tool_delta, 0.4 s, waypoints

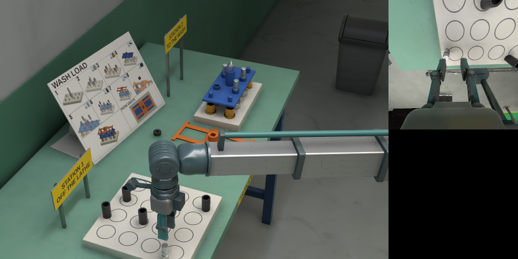R -71 1047 999, 0 100 0, 36 0 93, 32. Base. Camera 1138, 0 59 81, 100 0 0

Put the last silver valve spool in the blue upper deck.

R499480512501500500500 B500500500
